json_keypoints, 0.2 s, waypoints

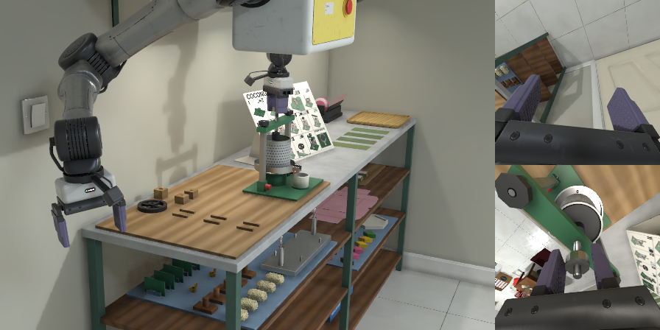R 270 -497 272, 0 0 -100, 87 -50 0, 37. L 168 516 228, -3 -9 -100, 53 84 -9, 94. Base. Camera -572 1347 668, 44 -85 -28, -89 -46 2
{"right": {"points": [269.9, -497.2, 391.7, 245.5, -482.9, 271.6, 295.4, -511.4, 271.8]}, "left": {"points": [172.3, 526.6, 347.5, 198.6, 564.3, 222.9, 137.7, 468.5, 233.2]}, "base": [0.0, 0.0, 0.000]}

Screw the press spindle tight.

{"right": {"points": [269.8, -497.4, 391.7, 239.8, -490.6, 271.6, 300.9, -503.6, 271.8]}, "left": {"points": [172.5, 526.8, 347.7, 198.8, 564.5, 223.0, 137.9, 468.6, 233.4]}, "base": [0.0, 0.1, 0.000]}
